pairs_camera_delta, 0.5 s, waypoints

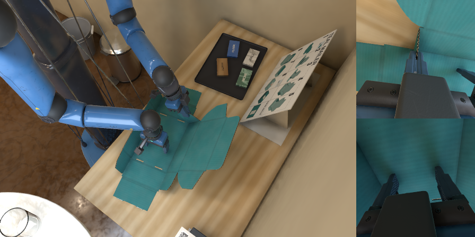R -87 113 1189, 4 47 88, 92 33 -22, 75. L 33 -21 1176, 38 56 74, -39 82 -42, 3. Base. Camera 1912, -4 -47 -88

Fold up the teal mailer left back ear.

R: position x=+0 y=+5 z=+11 rotation rx=+0.3 ry=-0.4 rz=+0.2 grip=+1 | L: position x=-24 y=-4 z=+17 rotation rx=+0.7 ry=-1.3 rz=+1.2 grip=+1 | base forward=+0 left=+0 turn_left=+0.0
